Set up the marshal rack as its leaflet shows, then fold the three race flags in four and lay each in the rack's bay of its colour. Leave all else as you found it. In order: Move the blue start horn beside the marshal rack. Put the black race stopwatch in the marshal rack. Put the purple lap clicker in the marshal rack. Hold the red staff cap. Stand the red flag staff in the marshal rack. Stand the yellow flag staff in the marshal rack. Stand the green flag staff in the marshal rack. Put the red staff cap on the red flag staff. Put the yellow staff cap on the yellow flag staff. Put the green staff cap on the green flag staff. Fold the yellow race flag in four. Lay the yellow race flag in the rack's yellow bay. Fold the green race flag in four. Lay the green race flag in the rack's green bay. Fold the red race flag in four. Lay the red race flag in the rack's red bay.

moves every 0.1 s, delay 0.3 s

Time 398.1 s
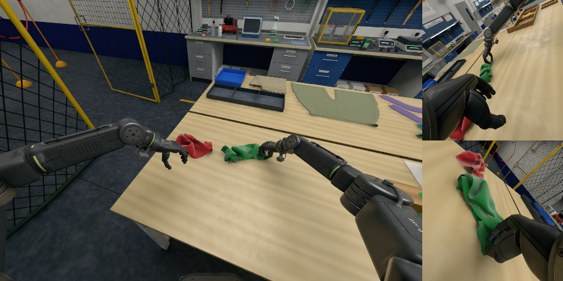C546 R566655378497600504438495578002t514536601i518549604m503552604r489550602l476552592e592588291 L467616338508599485413500451044t512489604i517432605m504433605r489432602l477431592e387565285 E500545

R500499499t499488504i500505502m500503502r500501500l501501500
Rt499495502i500501501m500501501r500498500l501498500
Rt500503499i500497499m500499500
Rt501512496i500493498m500497499
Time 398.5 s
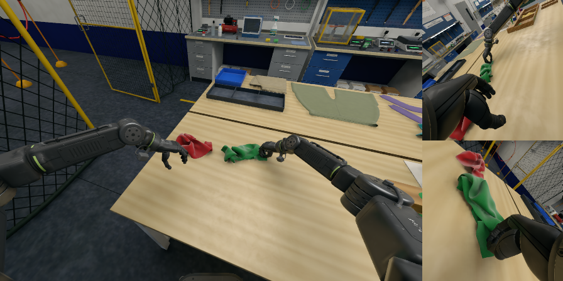C546 R566655378497600504438495578000t513538601i517547604m503550604r489549602l476550592e593588291 L467616338508599485413500451044t512489604i517432605m504433605r489432602l477431592e387565285 E500545

Rt501511496m500497499l500498500
Rt500490503i500505501m500502501r500504500l500504500
Ri500506502
Rt500489503i500506502r500504500
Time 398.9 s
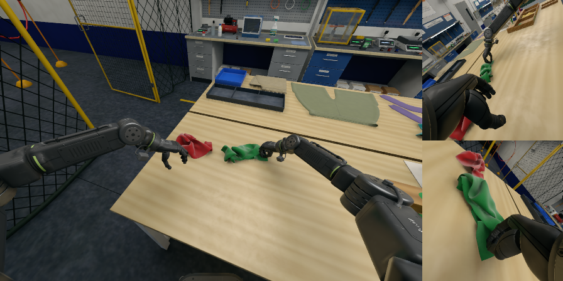C546 R566655378497600504438495578000t513540601i518546604m503548604r489547602l477548592e592588291 L467616338508599485413500451044t512489604i517432605m504433605r489432602l477431592e387565285 E500545

R500498499t500492502i500505502m500501501
R500497499t499488502i500509501m500505501r500506500l500506500
R500496499500500501500t499481501i499516500m500510500r500511500l500510500
R500496498t500475500i500517499m500513500r500515500l500512500
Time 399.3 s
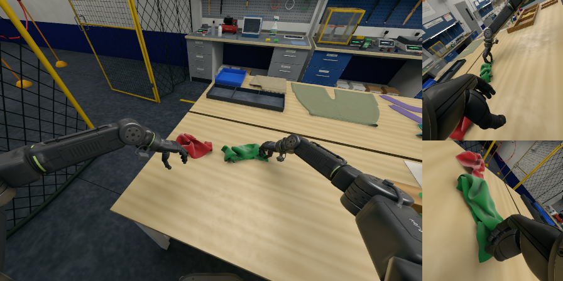C546 R566655378497600504438495578007t513531603i518551605m503551605r489551602l477553592e593588291 L467616338508599485413500451044t512489604i517432605m504433605r489432602l477431592e387565285 E500545

R500496498t500478498i500509499m500511499l500511500
R499496499t500493500m500507500
R498497500t500503500i500499500
R497498501t500507501
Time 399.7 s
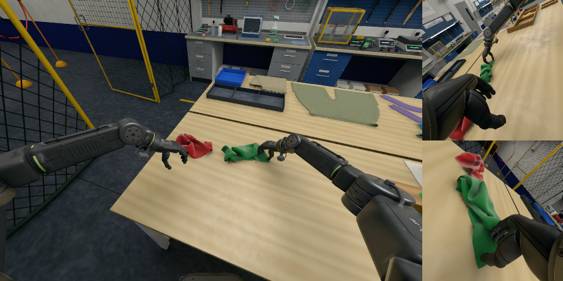C546 R566654378497600504438495578045t513508604i517568605m503563605r489565602l477565592e593587290 L467616338508599485413500451044t512489604i517432605m504433605r489432602l477431592e387565285 E500545

R497499501
R497500502
R497500501
R498500501t500501500
